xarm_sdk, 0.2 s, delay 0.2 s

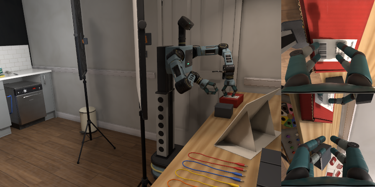R 363 -76 956, 86 4 -51, 51 2 86, 11, tips 18 -14 131, 19 13 131, -19 14 131, -19 -14 131. L 449 72 901, 5 0 -100, 99 -12 5, 42, tips 19 29 131, 19 -29 131, -19 -29 131, -19 29 131. Base. Camera 710 -1806 1392, -50 83 -25, 86 51 -4
right.set_servo_cartesian([362.7, -75.8, 956.4, 120.9, 0.0, 92.5])
right.set_gripper_position(80)
right.move_thumb(18.4, -13.5, 130.6)
right.move_index(18.6, 13.2, 131.2)
right.move_middle(-18.6, 13.6, 131.3)
right.move_ring(-18.6, -13.9, 131.0)
left.set_servo_cartesian([449.3, 72.2, 900.6, 177.3, -0.1, 83.0])
left.set_gripper_position(319)
left.move_thumb(18.6, 29.1, 131.3)
left.move_index(18.6, -29.0, 131.4)
left.move_middle(-18.6, -28.6, 131.3)
left.move_ring(-18.6, 29.1, 130.6)
base.move(0.0, 0.0, 0.0)

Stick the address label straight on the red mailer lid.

right.set_servo_cartesian([362.1, -75.7, 956.4, 120.9, 0.0, 92.5])
right.set_gripper_position(83)
right.move_thumb(18.4, -13.6, 130.6)
right.move_index(18.6, 13.6, 131.3)
right.move_middle(-18.6, 13.8, 131.4)
right.move_ring(-18.6, -14.1, 130.9)
left.set_servo_cartesian([448.9, 72.1, 893.2, 177.3, -0.1, 82.9])
left.set_gripper_position(318)
left.move_thumb(18.6, 29.7, 131.8)
left.move_index(18.6, -29.0, 131.3)
left.move_middle(-18.6, -29.3, 132.0)
left.move_ring(-18.6, 29.2, 130.5)
base.move(0.2, 0.1, 0.0)
